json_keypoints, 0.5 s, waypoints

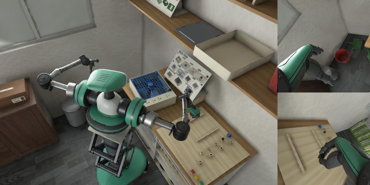R 359 -553 962, 1 -1 -100, -2 -100 1, 11, tips 14 32 124, 24 58 126, 6 59 125, -10 43 56, -22 42 51. L 365 405 1096, 0 0 -100, -91 -42 0, 96, tips 15 12 123, 21 -106 124, 4 -106 125, -13 -107 122, -28 -104 102. Base. Camera -663 -551 2271, 60 29 -74, 43 -90 -1
{"right": {"points": [357.1, -552.2, 1081.6, 359.0, -537.5, 961.5, 358.3, -568.8, 961.7], "thumb": [14.2, 31.8, 124.3], "index": [24.2, 57.5, 125.9], "middle": [6.3, 58.7, 125.2], "ring": [-10.1, 42.7, 55.7], "little": [-21.9, 42.0, 50.8]}, "left": {"points": [364.9, 404.6, 1215.9, 312.7, 380.3, 1095.7, 417.7, 429.5, 1096.1], "thumb": [15.1, 12.0, 123.1], "index": [21.1, -105.7, 124.2], "middle": [4.0, -106.2, 125.3], "ring": [-12.5, -106.9, 121.5], "little": [-28.1, -104.4, 102.2]}, "base": [0.0, 0.0, 0.000]}

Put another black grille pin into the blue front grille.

{"right": {"points": [422.1, -357.7, 1081.5, 419.9, -349.0, 961.4, 428.8, -366.9, 961.6], "thumb": [17.0, 46.4, 120.2], "index": [21.9, 47.7, 122.8], "middle": [6.0, 53.9, 123.2], "ring": [-10.6, 42.2, 56.0], "little": [-21.3, 41.1, 51.4]}, "left": {"points": [365.0, 404.6, 1215.6, 312.8, 380.2, 1095.4, 417.8, 429.4, 1095.8]}, "base": [-0.1, 0.0, -0.001]}
